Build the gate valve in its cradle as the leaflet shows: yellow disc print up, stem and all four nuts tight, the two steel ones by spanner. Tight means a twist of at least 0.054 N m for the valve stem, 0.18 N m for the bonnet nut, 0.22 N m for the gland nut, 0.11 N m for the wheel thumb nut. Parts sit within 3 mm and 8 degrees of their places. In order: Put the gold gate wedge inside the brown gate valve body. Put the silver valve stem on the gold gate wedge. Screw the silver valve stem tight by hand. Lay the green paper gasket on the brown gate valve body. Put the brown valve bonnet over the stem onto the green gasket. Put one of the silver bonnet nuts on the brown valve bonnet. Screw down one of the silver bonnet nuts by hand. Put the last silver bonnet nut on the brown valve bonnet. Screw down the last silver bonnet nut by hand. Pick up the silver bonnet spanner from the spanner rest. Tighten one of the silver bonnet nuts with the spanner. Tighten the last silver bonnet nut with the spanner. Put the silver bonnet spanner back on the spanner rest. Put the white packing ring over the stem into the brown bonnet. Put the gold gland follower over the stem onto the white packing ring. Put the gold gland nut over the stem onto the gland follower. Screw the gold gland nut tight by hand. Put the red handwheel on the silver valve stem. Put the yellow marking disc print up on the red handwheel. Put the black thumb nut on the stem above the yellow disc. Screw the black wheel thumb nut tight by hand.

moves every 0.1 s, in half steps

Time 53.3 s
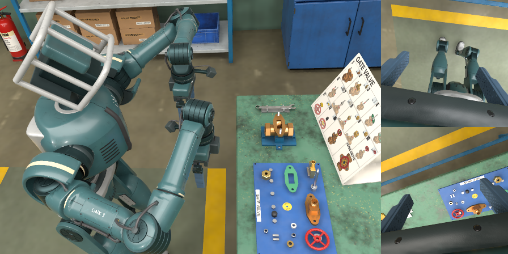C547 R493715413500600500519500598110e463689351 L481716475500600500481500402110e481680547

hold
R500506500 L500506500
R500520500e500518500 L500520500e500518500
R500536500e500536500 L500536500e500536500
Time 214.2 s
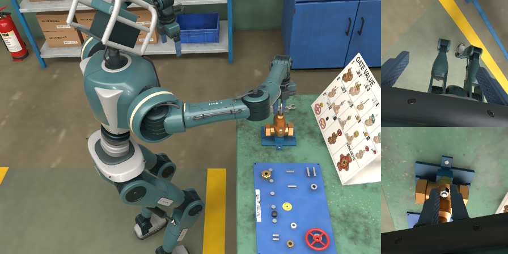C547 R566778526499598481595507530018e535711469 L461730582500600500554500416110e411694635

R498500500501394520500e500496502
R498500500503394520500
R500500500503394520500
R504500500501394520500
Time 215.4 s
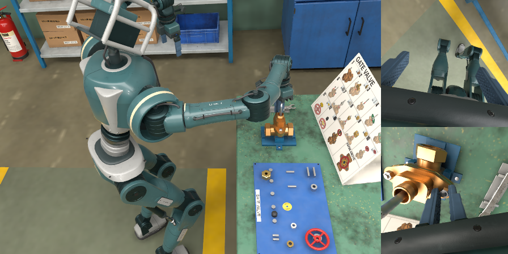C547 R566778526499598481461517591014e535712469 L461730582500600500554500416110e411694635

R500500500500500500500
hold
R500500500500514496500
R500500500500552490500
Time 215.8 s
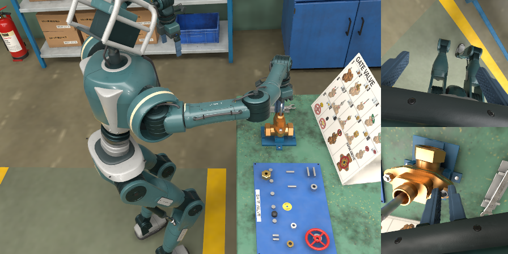C547 R566778526499598481470517594013e535712469 L461730582500600500554500416110e411694635

R500500500497588482500
R500500500497604480500e500492506
R500500500497606480500
R500500500497606480500
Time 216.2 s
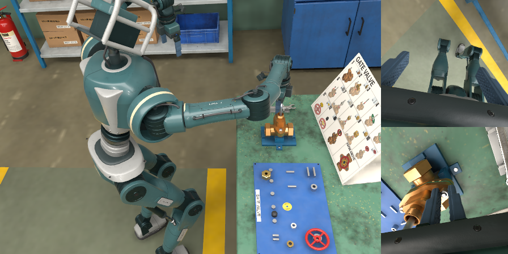C547 R566778526498598481545517587013e535711469 L461730582500600500554500416110e411694635

R500500498497604480500
R500500500497604478500
R500500500497606478500
R498502500497606480500
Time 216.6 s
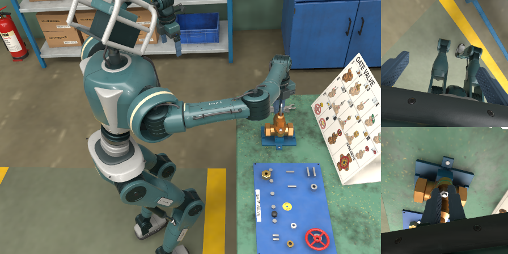C547 R566778526499598481596506529013e535710470 L461730582500600500554500416110e411694635

R498500500499606480500
R498500500499606480500e500492502
R498500500497606480500
R498500498497606480500
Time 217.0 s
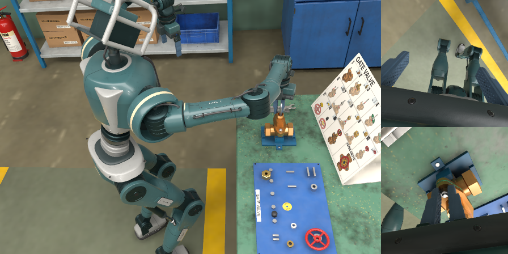C547 R566779526498598481587492452013e535709470 L461730582500600500554500416110e411694635

R500500498497606478500
R500500498497606478500
R498500500497606480500
R498500500497606480500
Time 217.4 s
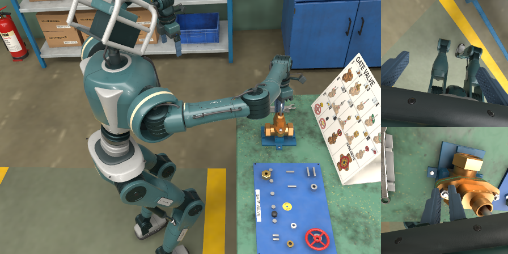C547 R566778526498598481525482405013e535709470 L461730582500600500554500416110e411694635

R498500500497606480500e498488502
R500500500497606478500
R500500500497606480500
R500500498497604480500
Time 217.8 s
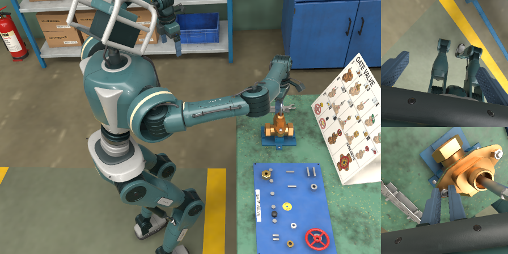C547 R566778526498598482448483416013e535708470 L461730582500600500554500416110e411694635

R500500498497604480500
R500502498497606480500
R500502498497606480500
R500502498497606480500
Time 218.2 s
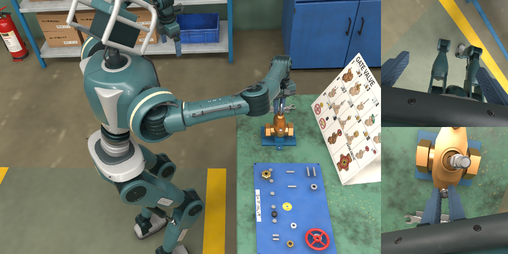C547 R566778526499598481402495479012e535707470 L461730582500600500554500416110e411694635

R500502498497594482500
R500500498500554490500
R500500498500518496500
hold
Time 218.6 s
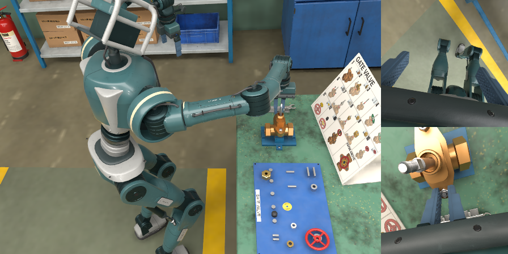C547 R566778526499598482401501513012e535707470 L461730582500600500554500416110e411694635

hold
R500500498498498500515
R500500498498498500511
hold
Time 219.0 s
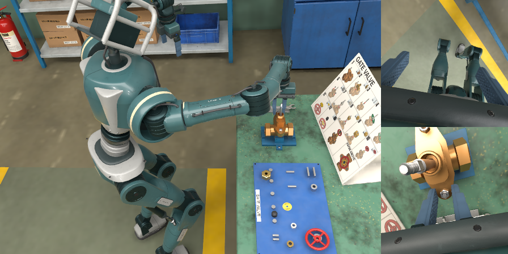C547 R566779525499598481401501513023e535707471 L461730582500600500554500416110e411694635

hold
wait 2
R500486502502494500500
R500474502502484500500
R502470502504474500500
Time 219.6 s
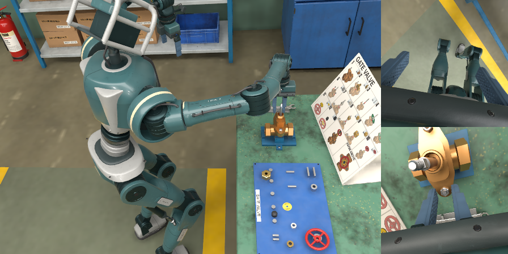C547 R566776526500598481400501507023e535705470 L461730582500600500554500416110e411694635

R502476504504468500500
R504486510504464500500
R507496516504462502506
R509504522504462502500
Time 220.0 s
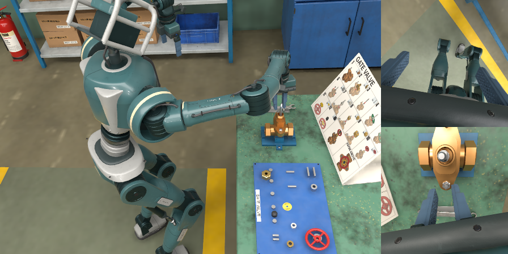C547 R567772528504599485402501481028e535704469 L461730582500600500554500416110e411694635

R509512524504464502500
R509514526504464502500
R509516526504462502500
R509516526504462502500
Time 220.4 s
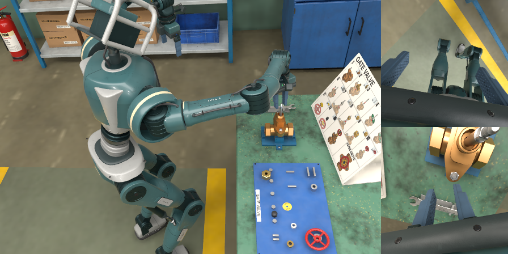C547 R569775533506599489411500454029e535707472 L461730582500600500554500416110e411694635

R511516526504462502500
R509516526504462502500
R507514526504462502500
R509516526504464502500
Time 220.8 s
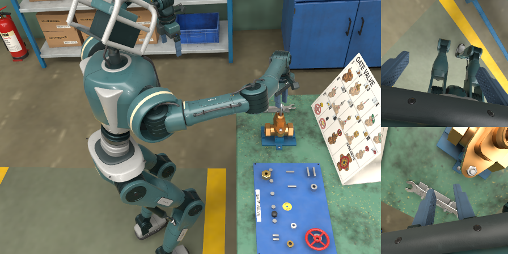C547 R571779539506600494428500431029e535710476 L461730582500600500554500416110e411694635

R509516526504464504500
R507516526502462504500
R507516524502462504500
R509516524502462504500
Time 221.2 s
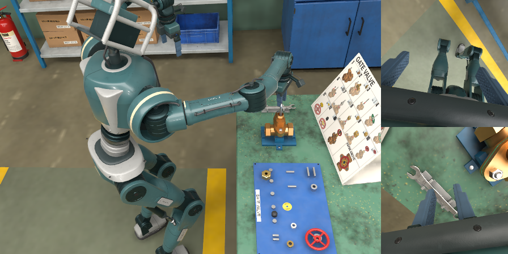C547 R573782544504600497450500414029e534713482 L461730582500600500554500416110e411694635

R509516524502462504500
R507514526502462504500
R505516526502464504500
R507520526502464504500
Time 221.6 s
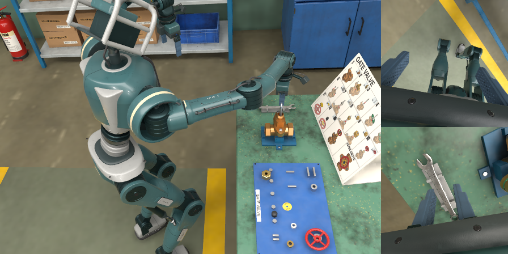C547 R574786550501600500476500403029e532717489 L461730582500600500554500416110e411694635

R507524522500466502500
R504532514500478500500
R502534506500492500500
R500522500500498500500
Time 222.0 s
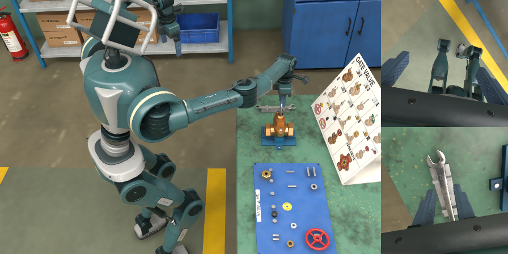C547 R575792553500600500492500400029e529722496 L461730582500600500554500416110e411694635

R500508500
hold
hold
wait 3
R502500500
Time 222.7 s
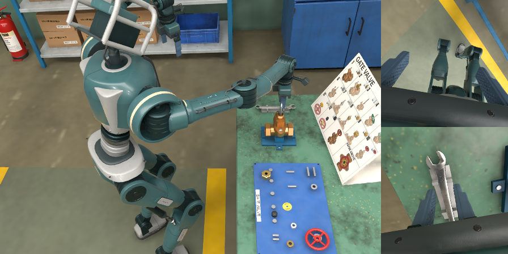C547 R575793553500600500493500400029e528723496 L461730582500600500554500416110e411694635

hold
R500500500
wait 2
R500510500
R500520500500502500500
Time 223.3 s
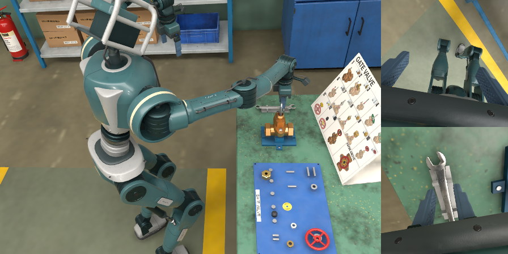C547 R575794553500600500493500400029e528723496 L461730582500600500554500416110e411694635

R500524500
R500520500
hold
R500504500
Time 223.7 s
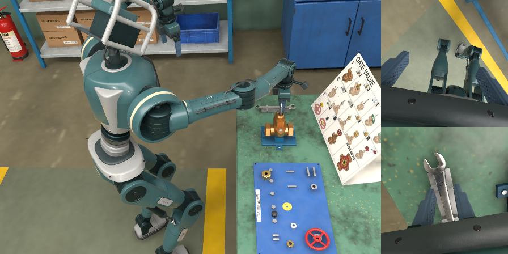C547 R575798553500600500492500400029e527725497 L461730582500600500554500416110e411694635

hold
R500500500500500500470
hold
hold
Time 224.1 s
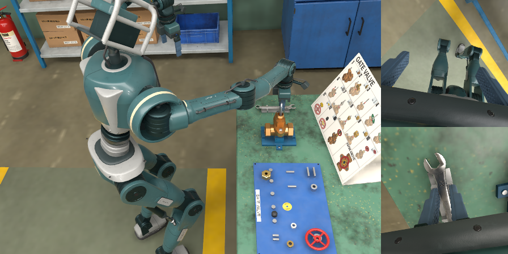C547 R575798553500600500492500400014e527725497 L461730582500600500554500416110e411694635

hold
hold
hold
R500494500
R500482500
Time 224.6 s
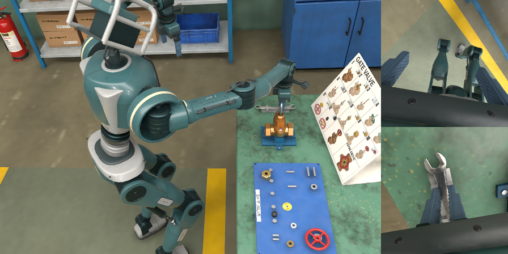C547 R575797553500600500492500400013e528725497 L461730582500600500554500416110e411694635

R500472500
R500472502
R500478502
hold
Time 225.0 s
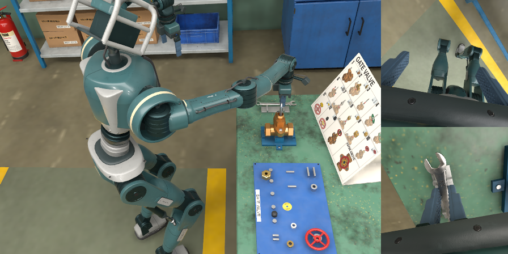C547 R575792553500600500492500400013e528722496 L461730582500600500554500416110e411694635

hold
hold
hold
R500482500498498500500
R496464494496496500500
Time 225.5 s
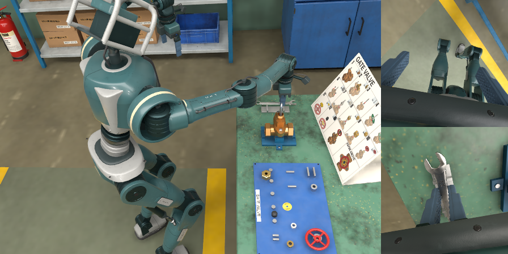C547 R575791553500600499492499400013e529721496 L461730582500600500554500416110e411694635

R481452473492492498500
R464452447486490497500e525446429 Le500500500
R454452434482488495500
R446452432480488497500
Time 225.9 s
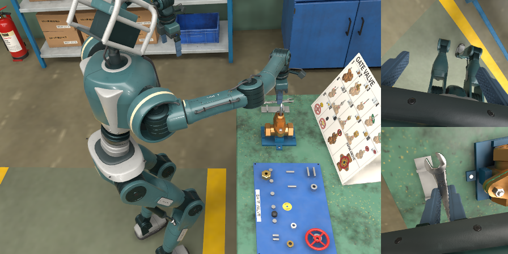C547 R569780544504599491499491400013e533711483 L461730582500600500554500416110e411694635

R441460428480486497500
R441470426482486495500
R450482432484488495500
R460492443486492497500
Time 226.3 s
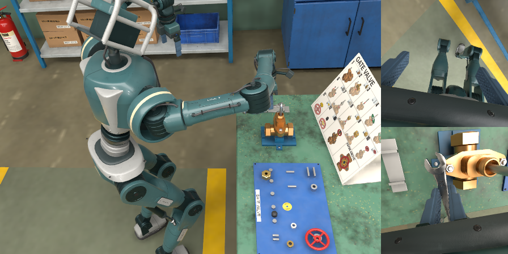C547 R557774529510597479508478403013e535703469 L461730582500600500554500416110e411694635

R475506467490496498500
R490514486496498500500
R496512496
hold
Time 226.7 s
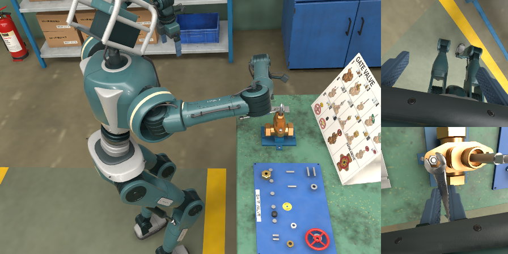C547 R554775524511596475510474404013e535703466 L461730582500600500554500416110e411694635

hold
hold
R500504502
R500506502500498500500
R500506502
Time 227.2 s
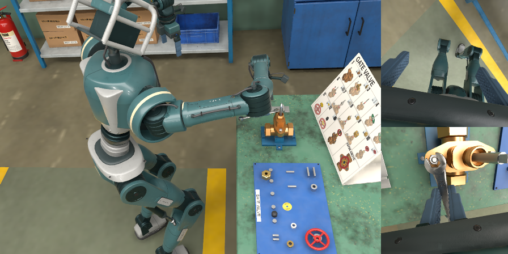C547 R554776524511596475511474404013e535704467 L461730582500600500554500416110e411694635

R500506500
hold
R502502498
R502502496
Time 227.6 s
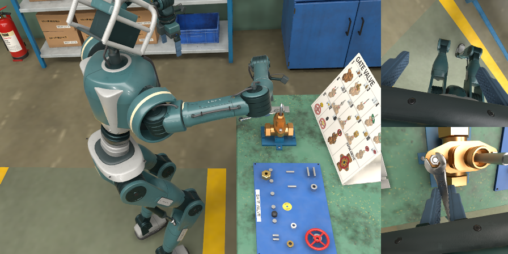C547 R554777524511596475511474404013e535704467 L461730582500600500554500416110e411694635

R502500494
R500500496
hold
hold
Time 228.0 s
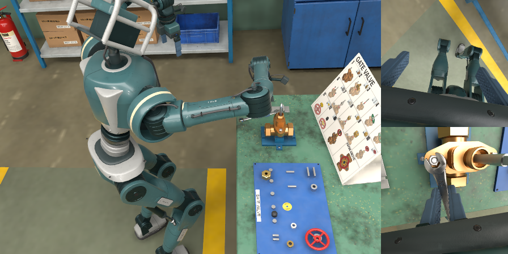C547 R554777524512596475512474404013e535704466 L461730582500600500554500416110e411694635

R502498498510502506500
R502498498520502509500
R500498496524502509500
R500500496524502509500
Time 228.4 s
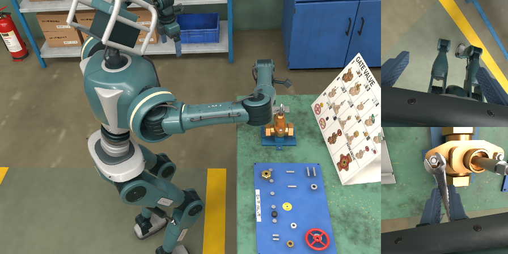C547 R554777524505599490513489401013e535705459 L461730582500600500554500416110e411694635

R502500498524502511500
R502500498524502509500
R502502500514502505500
R500502502
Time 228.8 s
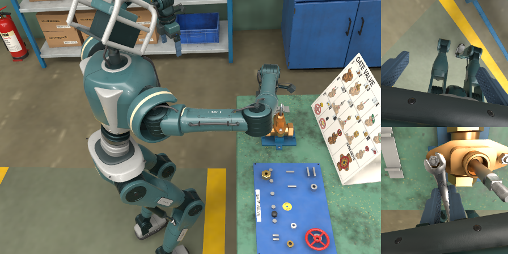C547 R554777524500600504513504401013e534708451 L461730582500600500554500416110e411694635

R500504502
R498506502
hold
hold
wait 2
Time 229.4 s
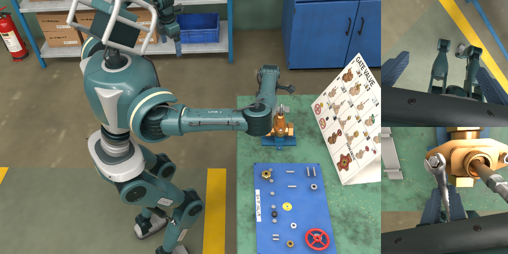C547 R554778524500600503512503401013e534708451 L461730582500600500554500416110e411694635

R498500506502514500500
R499500514502528500500
R501498516500534502500
R503498516500534502500e503494518
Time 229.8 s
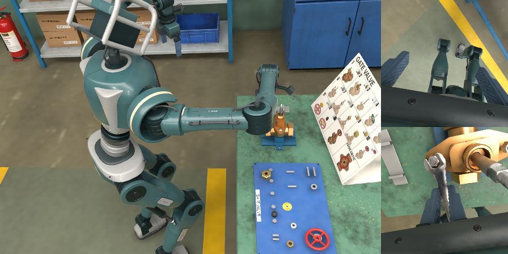C547 R554778526500600503495503400013e535708453 L461730582500600500554500416110e411694635

R503498516502534500500e503494516
R505498516502534498500e500492512
R505498516500534498500
R504498514500532500500
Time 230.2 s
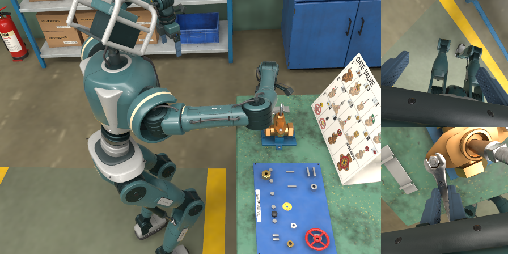C547 R554778529501600503469503405013e535707457 L461730582500600500554500416110e411694635

R504498514502532500500
R506500514502534500500
R506500514500534500500
R508500514500534500500
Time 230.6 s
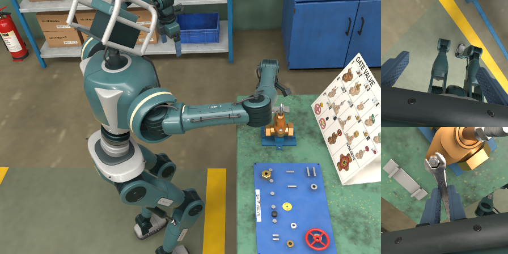C547 R556778532501600503446503416013e535707460 L461730582500600500554500416110e411694635

R508500514500534498500
R510500514500534498500
R510500512502534500500
R512500512502534500500
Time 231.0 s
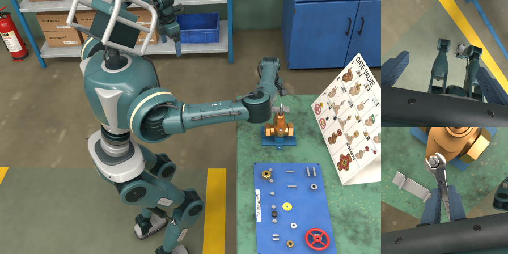C547 R557778535502600502426503433013e535707463 L461730582500600500554500416110e412694635

R512500510502534500500
R512500510502534500500
R514500509502534498500
R514500507500534498500
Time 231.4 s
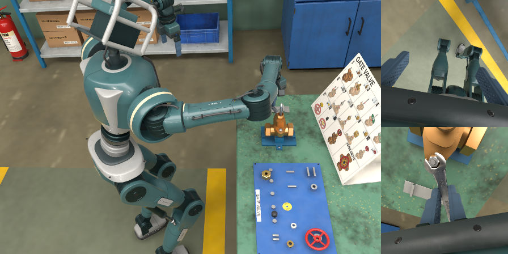C547 R560778537503600502411504454013e535707466 L461730582500600500554500416110e412694635

R514500507500536500500
R512500508500534500500
R508500504502520500500
R504500502502508498500
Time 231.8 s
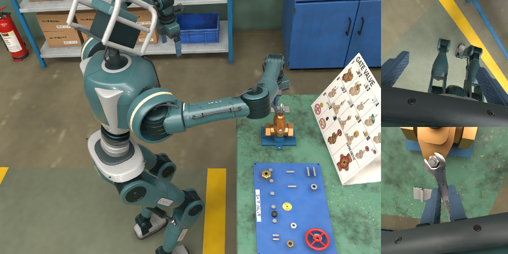C547 R562778538503600501404503473013e535708468 L461730582500600500554500416110e412694635

hold
hold
R498500500500496500500
R496498500500488500500
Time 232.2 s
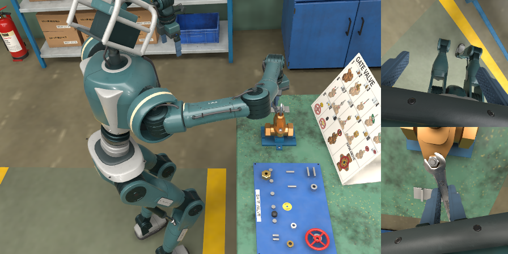C547 R562778538503600502404504472013e535708468 L461730582500600500554500416110e411694635

R496484498500488500500
R498466498500490500500
R498458500498482502500
R498460500496470504500
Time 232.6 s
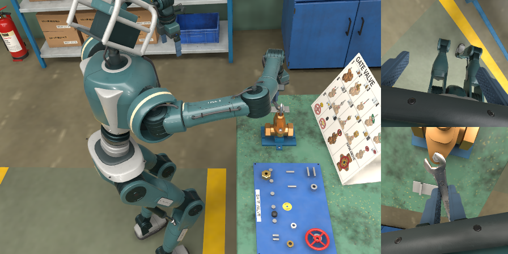C547 R562771538502600501408503460013e535705467 L461730582500600500554500416110e411694635

R494466496496464504500
R490476492496462502500
R484488487496462502500
R477498481496464504500e499492484
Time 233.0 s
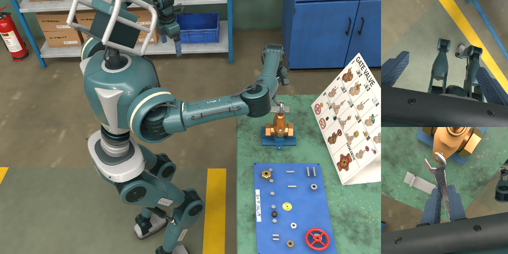C547 R559767535500600498423499436013e535703466 L461730582500600500554500416110e411694635

R471506479496464504500
R467512479496462502500
R467514477496462502500
R467512479494462502500
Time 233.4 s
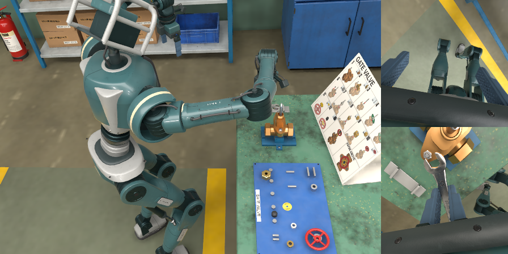C547 R552769531500600495444496417013e535703462 L461730582500600500554500416110e411694635

R467512479494464502500
R469512477496464502500
R471512475496462502500
R473510473494462500500
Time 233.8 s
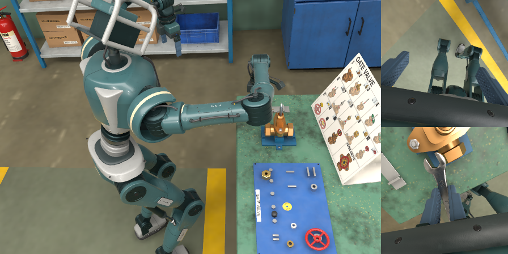C547 R546772526500600492470492405013e535704458 L461730582500600500554500416110e411694635

R477508473494464500500
R483506471494464500500
R487504466494462500500
R491502464496464500500
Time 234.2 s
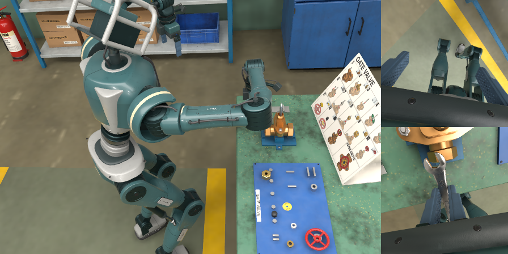C547 R542773519504599488498488401013e534704453 L461730582500600500554500416110e411694635

R495500470496470500500
R499500474496476498500e495492480
R501500474496476498500
R501498472498472498500
